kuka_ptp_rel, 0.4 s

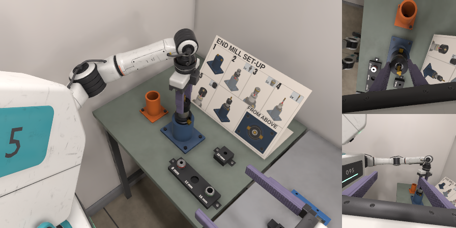R joints 47 39 -7 109 -52 79 -32, 384 -98 417, -10 99 -7, 100 10 -1, 128. L joints 91 36 -73 63 -98 106 144, 581 301 183, 0 0 -100, 88 48 0, 50. Torso joints 388. Camera 169 -229 918, 36 54 -76, 82 -57 -1

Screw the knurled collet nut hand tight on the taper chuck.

R: PTP_REL {A1 0.03, A2 -0.02, A3 -0.04, A4 -0.06, A5 -0.02, A6 0.01, A7 -0.02}
L: PTP_REL {A1 0.49, A2 0.17, A3 -1.24, A4 -0.01, A5 0.90, A6 -0.73, A7 -47.39}
L: GRIP(39.6)
